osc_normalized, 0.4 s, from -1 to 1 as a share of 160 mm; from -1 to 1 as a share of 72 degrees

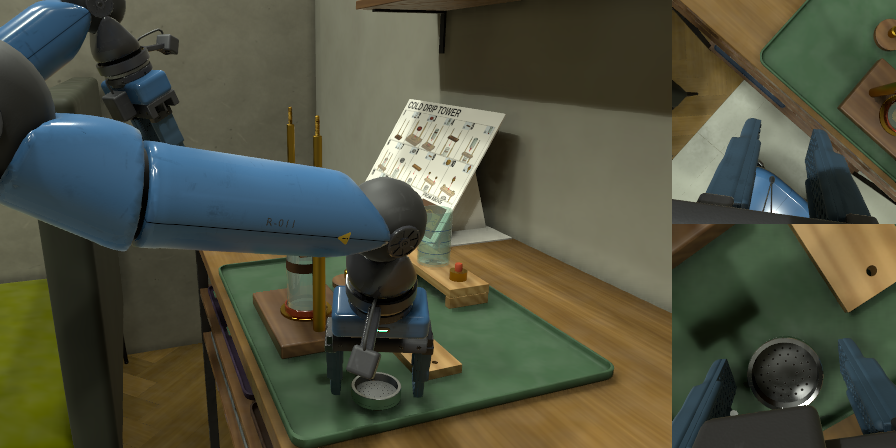R 606 -65 27, 13 32 -94, 92 -38 0, 80. L 422 289 238, 35 21 -91, 52 -86 0, 36. Base. Camera 372 -579 378, 32 90 -29, 94 -34 0

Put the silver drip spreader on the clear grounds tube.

[-0.001, 0.002, -0.004, -0.001, -0.004, -0.004, 0.14, 0.000, 0.000, 0.000, 0.000, 0.000, 0.000, 0.24, 0.000, 0.000, 0.000]
